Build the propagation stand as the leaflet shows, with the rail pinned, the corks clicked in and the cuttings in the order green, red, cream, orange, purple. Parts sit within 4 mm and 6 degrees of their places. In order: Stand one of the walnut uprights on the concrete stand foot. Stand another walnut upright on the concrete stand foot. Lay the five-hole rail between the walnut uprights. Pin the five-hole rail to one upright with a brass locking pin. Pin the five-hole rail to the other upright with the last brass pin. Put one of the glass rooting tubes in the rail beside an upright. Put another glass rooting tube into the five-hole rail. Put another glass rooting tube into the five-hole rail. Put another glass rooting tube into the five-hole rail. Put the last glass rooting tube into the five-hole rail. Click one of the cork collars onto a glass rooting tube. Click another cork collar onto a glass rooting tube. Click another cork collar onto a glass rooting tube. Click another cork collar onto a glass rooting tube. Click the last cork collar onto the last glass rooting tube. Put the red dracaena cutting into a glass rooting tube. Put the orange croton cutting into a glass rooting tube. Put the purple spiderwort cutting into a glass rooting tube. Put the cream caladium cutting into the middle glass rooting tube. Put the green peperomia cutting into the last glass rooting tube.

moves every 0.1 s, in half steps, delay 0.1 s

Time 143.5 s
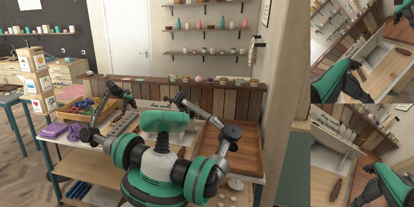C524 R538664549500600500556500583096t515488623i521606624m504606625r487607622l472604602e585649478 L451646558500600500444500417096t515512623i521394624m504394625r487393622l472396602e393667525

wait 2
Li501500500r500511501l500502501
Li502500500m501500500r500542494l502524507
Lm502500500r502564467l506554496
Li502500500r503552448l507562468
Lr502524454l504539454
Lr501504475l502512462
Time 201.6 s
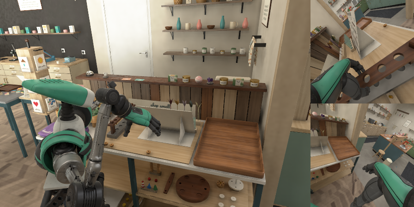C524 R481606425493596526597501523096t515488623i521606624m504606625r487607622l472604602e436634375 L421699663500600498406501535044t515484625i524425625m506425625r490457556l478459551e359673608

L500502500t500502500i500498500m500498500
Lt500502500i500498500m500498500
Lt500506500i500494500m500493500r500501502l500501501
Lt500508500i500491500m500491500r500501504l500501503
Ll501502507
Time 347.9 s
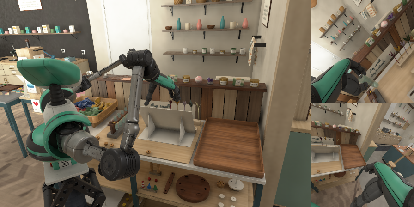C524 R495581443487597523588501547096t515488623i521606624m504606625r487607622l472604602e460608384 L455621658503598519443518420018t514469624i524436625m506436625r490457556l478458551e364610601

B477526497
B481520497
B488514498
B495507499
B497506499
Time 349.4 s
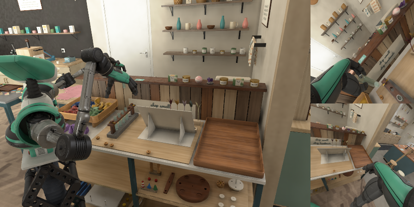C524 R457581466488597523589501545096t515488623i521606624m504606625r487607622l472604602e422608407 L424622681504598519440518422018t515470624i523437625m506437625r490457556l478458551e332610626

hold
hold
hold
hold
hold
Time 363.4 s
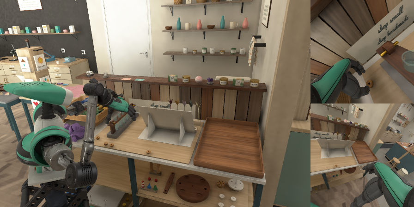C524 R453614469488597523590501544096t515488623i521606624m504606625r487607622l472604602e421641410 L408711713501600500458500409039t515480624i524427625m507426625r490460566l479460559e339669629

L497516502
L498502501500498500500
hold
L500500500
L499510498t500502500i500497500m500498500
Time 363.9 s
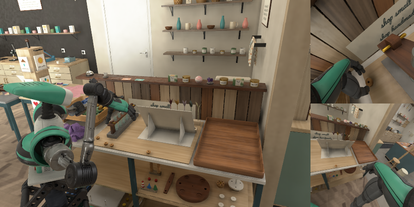C524 R453614468488597523590501544096t515488623i521606624m504606625r487607622l472604602e421641410 L407715714500600500462500407039t515480624i524427625m507426625r490460566l479460559e341669628

L497524499
L496532501
L496532501
L497528499
L499524498
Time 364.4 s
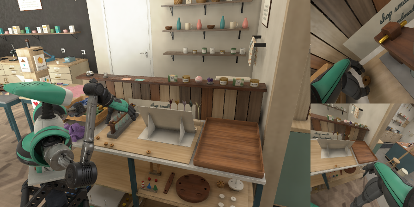C524 R453614469488597523590501544096t515488623i521606624m504606625r487607622l472604602e421641410 L406722714500600500462499407044t515482624i524424625m507424625r490460566l479460559e341671628

L499518498
hold
hold
hold
L501498502t500494500i500504500m500505500
L502498503501498502500
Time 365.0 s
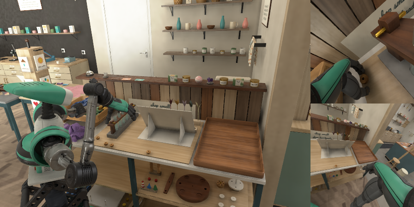C524 R453614468488597523590501544096t515488623i521606624m504606625r487607622l472604602e421641410 L406725714500600500462500407044t515482624i524424625m507424625r490460566l479460559e341672627

Li500504500m500505500
Lt500495500i500504500m500505500
Lt500496500i500504500m500505500
Lt500496500i500504500m500505500
Lt500496500i500504500m500505500
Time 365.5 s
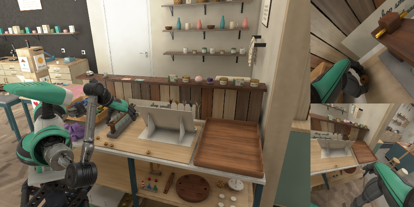C524 R453614468488597523590501544096t515488623i521606624m504606625r487607622l472604602e421641410 L407725714499600500463500407028t515474625i524431625m507432625r490460566l479460559e342672627

Lt500495500i500504500m500505500
Lt500501500i500504501m499500500
Li500502500
Lt500494498m500504498
Lt501488497i499502498m500506498r500500497l500500498
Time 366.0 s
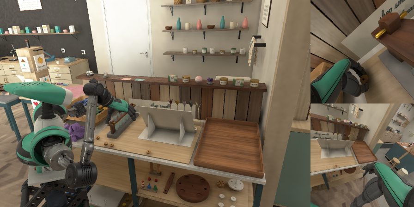C524 R453614468488597523590501544096t515488623i521606624m504606625r487607622l472604602e421641410 L407725714499600500463500407025t515474625i524435626m506434626r490460566l479460559e342672627

Lt501493498i500500499m500504499
Lt500494499i500502499r500500497l500500497
Lt500494499m500504499r500500497
Li499503500r500500497l501499498
Lt500493499r500500497l501499498
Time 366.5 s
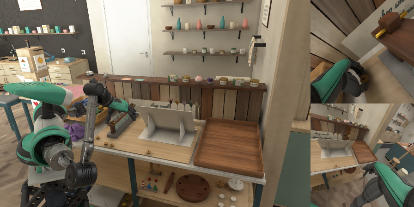C524 R453614468488597523590501544096t515488623i521606624m504606625r487607622l472604602e421641410 L407725714499600500463500407021t516471624i524434625m506436625r490460562l479460556e342672627

Lr500500497l500499498
Li500503499m500505498r500499497l500500498
L500496500l500500498
L501476502
L504454499
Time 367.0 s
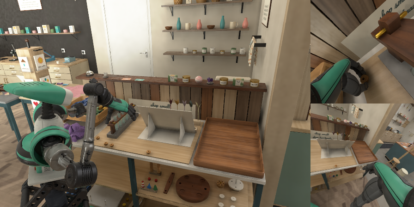C524 R453614469488597523590501544096t515488623i521606624m504606625r487607622l472604602e421641410 L407724714499600500463500407020t516470624i524435625m506436625r490459558l479459553e342671627

L512436485t499493498m500504499r500499499l500499499
L519426468497498499500
L527418458490496500500
L532414454484494498500t500492498i500503499m500505498r499499499
L537412455484492494500t500491498l500500499
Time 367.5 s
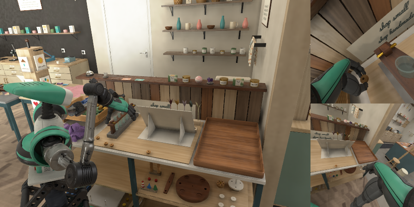C524 R453614468488597523590501544096t515488623i521606624m504606625r487607622l472604602e421641410 L412705707500600496465496406019t515470624i524435625m507436625r490458557l478458552e342667629

L538412457484492491500i500504499m499506498
L541410457488494486500r500499499
L542414459495498482500e511478502
L544428455501504477500e495496503
L544448455506506474500
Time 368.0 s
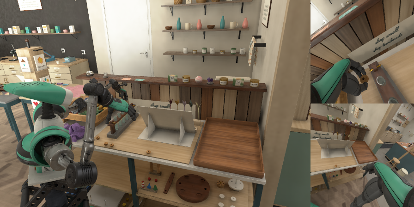C524 R453614468488597523590501544096t515488623i521606624m504606625r487607622l472604602e421641410 L422684697511599487469491405018t515470624i524436625m506437625r490457556l478458551e346662629

L531490467505506479500
L515524483502504489500
L507538493501502494500
L503534498
L502520499
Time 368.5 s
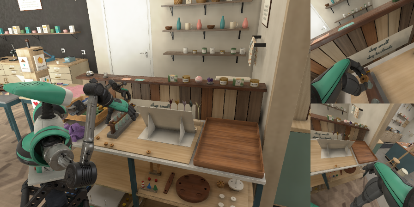C524 R453614469488597523590501544096t515488623i521606624m504606625r487607622l472604602e421641410 L430682689525596491465500406018t515470624i524436625m506437625r490457556l478458551e342668628

hold
hold
hold
hold
L497504499
L497508499501500502500
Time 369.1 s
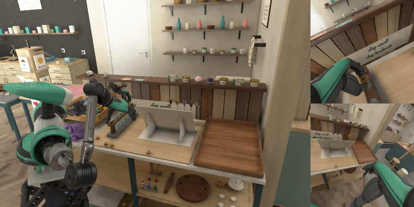C524 R453614469488597523590501544096t515488623i521606624m504606625r487607622l472604602e421641410 L430685689525596490464500407018t515470624i524436625m506437625r490457556l478458551e341670628

L496510498
L498510497501500502500
L497510499
L497508502501500502500
L494504502501500504500
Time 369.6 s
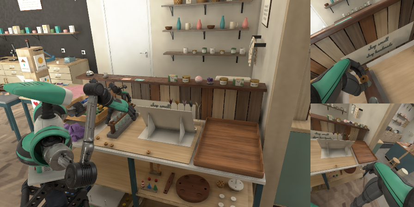C524 R453614468488597523590501544096t515488623i521606624m504606625r487607622l472604602e421641410 L429688689524597491464501407018t515470624i524436625m506437625r490457556l478458551e340671628

L494502502503500508500
L497500499504500509500
L503500498506500515500
L506502498509500523500
L511504498510500525500
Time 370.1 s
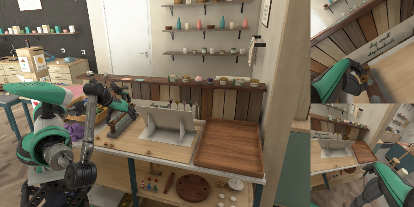C524 R453614468488597523590501544096t515488623i521606624m504606625r487607622l472604602e421641410 L429688689514599495464500407018t515470624i524436625m506437625r490457556l478458551e342669628

L511504495510500525500
L508504497508500519500
L503506498
L500506500
L500506500
